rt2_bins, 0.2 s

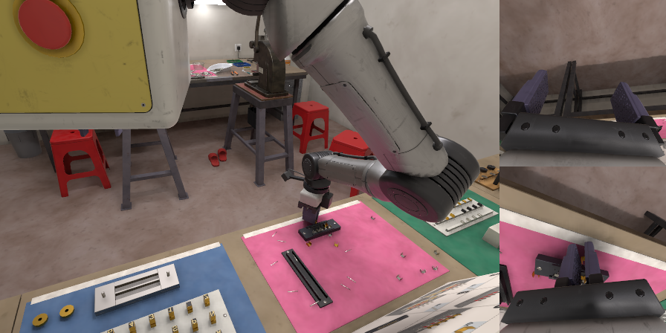R 272 -450 18, 0 0 -100, 77 -64 0, 10. L 537 187 182, 0 0 -100, 0 -100 0, 94. Base. Camera -339 -189 554, 86 -11 -51, -10 -99 3

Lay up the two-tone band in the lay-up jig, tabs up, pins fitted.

0 128 128 132 128 128 128 231 128 128 128 128 128 128 0 128 128 128
